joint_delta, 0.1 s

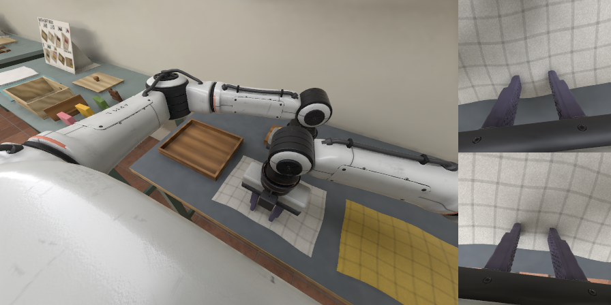R joints 82 9 -90 110 82 -92 103, 319 29 13, 0 0 -100, -4 -100 0, 46. L joints 82 15 -87 89 82 -91 -109, 456 21 13, 0 0 -100, 5 100 0, 46. Torso joints 337. Base. Camera 137 37 452, 57 31 -76, 48 -88 0

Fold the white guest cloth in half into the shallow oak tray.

R498499497497499501498497 L498500498498499502499498 B500500500
